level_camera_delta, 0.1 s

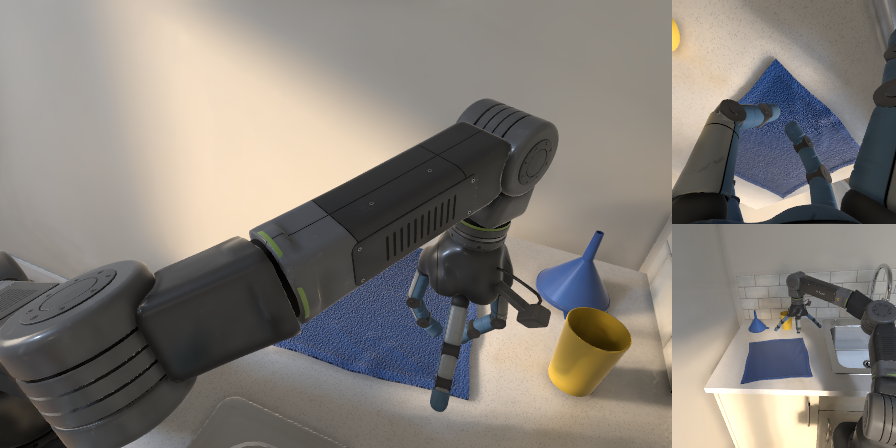R 161 420 382, -1 100 1, -96 -1 29, 14, tips 0 -17 145, 113 0 131, 0 12 144, -113 0 131. Camera 1414, 3 57 82, 100 -5 0

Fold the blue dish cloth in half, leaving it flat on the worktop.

R509509492499500500511t500496502i502500498m500508503r498500498
